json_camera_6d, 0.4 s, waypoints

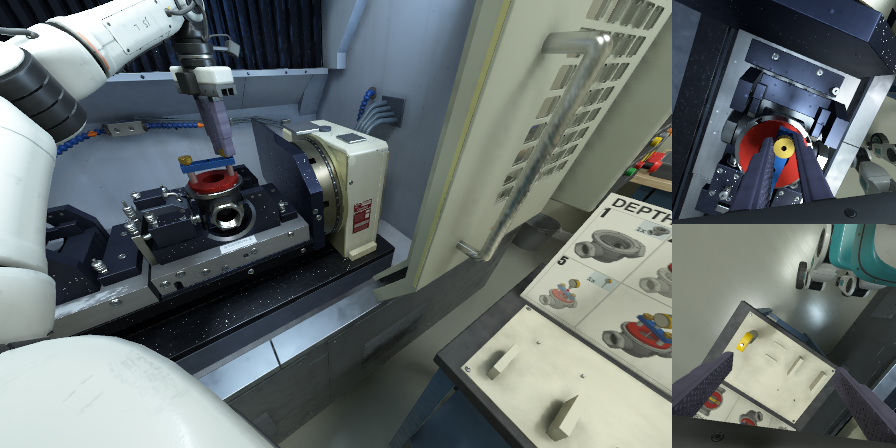R 368 114 47, 0 80 60, -85 -31 42, 128. L -272 -181 545, 0 80 60, 89 28 -37, 25. Base. Camera 1386, 0 -80 -60
{"right": {"position": [0.368, 0.114, 0.047], "rotation": [-0.523, 0.509, -0.684, -0.852, -0.313, 0.419], "gripper": 0.128}, "left": {"position": [-0.272, -0.181, 0.545], "rotation": [0.465, -0.535, 0.705, 0.885, 0.281, -0.371], "gripper": 0.025}, "base": [0.000, 0.000, 0.000]}

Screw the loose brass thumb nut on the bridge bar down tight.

{"right": {"position": [0.368, 0.114, 0.047], "rotation": [-0.523, 0.509, -0.684, -0.852, -0.313, 0.419], "gripper": 0.128}, "left": {"position": [-0.272, -0.180, 0.545], "rotation": [0.992, -0.076, 0.097, 0.123, 0.596, -0.794], "gripper": 0.000}, "base": [0.000, 0.000, 0.000]}
